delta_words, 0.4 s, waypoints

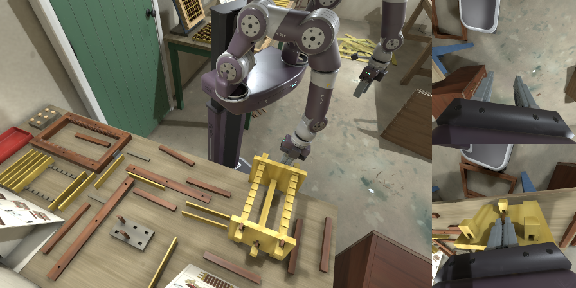R 275 706 516, -26 96 -12, 91 20 -37, 7. L 643 571 817, 0 100 0, 77 0 64, 44. Base. Camera 845, 1 75 66, 100 -2 0

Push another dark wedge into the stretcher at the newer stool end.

R right 2 down 2 near 1 tipleft 1 close 7 L right 0
